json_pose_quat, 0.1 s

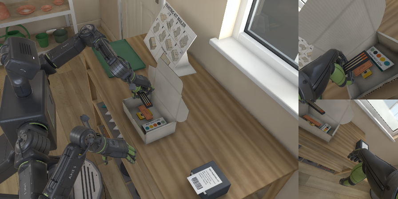R 340 -326 952, 0 -1 -100, 100 8 0, 78, tips 15 1 124, 21 93 126, 4 93 126, -12 94 122, -27 93 108. L 520 11 915, 0 1 -100, -99 -16 0, 18, tips 18 -24 107, 17 -68 108, 6 -45 62, -10 -42 56, -22 -42 51. Base. Camera 290 -902 1843, 20 68 -71, 97 -26 2
{"right": {"position": [0.340, -0.326, 0.952], "rotation": [0.002, 0.677, 0.736, -0.001], "gripper": 0.078, "thumb": [0.015, 0.001, 0.124], "index": [0.021, 0.093, 0.126], "middle": [0.004, 0.093, 0.126], "ring": [-0.012, 0.094, 0.122], "little": [-0.027, 0.093, 0.108]}, "left": {"position": [0.520, 0.011, 0.915], "rotation": [0.002, -0.763, 0.646, 0.004], "gripper": 0.018, "thumb": [0.018, -0.024, 0.107], "index": [0.017, -0.068, 0.108], "middle": [0.006, -0.045, 0.062], "ring": [-0.010, -0.042, 0.056], "little": [-0.022, -0.042, 0.051]}, "base": [0.000, 0.000, 0.000]}

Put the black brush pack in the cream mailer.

{"right": {"rotation": [0.003, 0.677, 0.736, -0.001], "ring": [-0.012, 0.093, 0.122], "little": [-0.027, 0.095, 0.108]}, "left": {"position": [0.534, -0.034, 0.898], "rotation": [0.003, -0.780, 0.626, 0.001], "gripper": 0.003, "thumb": [0.018, -0.029, 0.105], "index": [0.018, -0.061, 0.106], "ring": [-0.011, -0.042, 0.057]}}
